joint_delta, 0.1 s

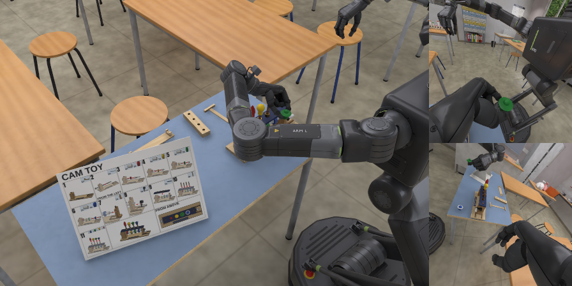R joints 115 53 -110 70 -44 74 125, 530 -308 1053, -8 3 -100, 38 93 0, 24, tips 15 27 124, 24 66 126, 6 66 126, -10 40 66, -22 40 60. L joints 83 50 -81 84 141 -100 -34, 358 203 1008, -74 0 -68, 1 100 -1, 8, tips 16 -30 124, 16 -61 126, 7 -44 67, -10 -42 59, -21 -40 54. Torso joints 279. Base. Camera -295 982 1878, 56 -41 -72, -60 -80 0

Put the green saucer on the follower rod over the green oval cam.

R499500500499500500499501t500500500i499500500m500500500r500500500l500500500 L500499500499500500500492t501496499i501504499m500500499r500500500l500500500 B505530448
